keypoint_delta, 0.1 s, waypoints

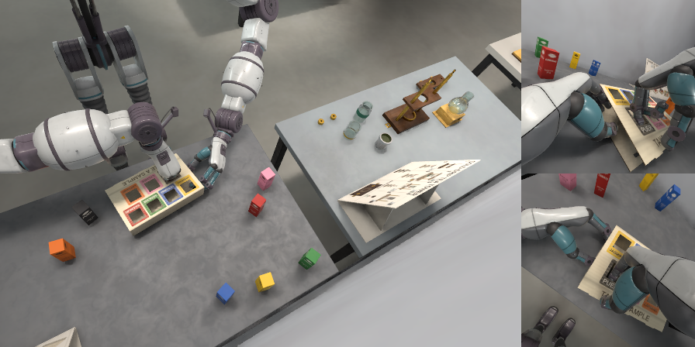R -178 1000 534, -26 91 34, 55 42 -72, 15, tips 21 34 153, 23 84 155, 9 54 93. L -84 1027 508, -71 48 -51, -46 23 86, 37, tips 24 -32 153, 29 -89 155, 7 -90 154. Base. Camera 1049, 13 88 46, 99 -15 0

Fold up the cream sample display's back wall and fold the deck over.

R500500499509507490492495511t502522493i504474492m500500496 L499504500499503506503502498t497504501i500500500m499502500 B499500500
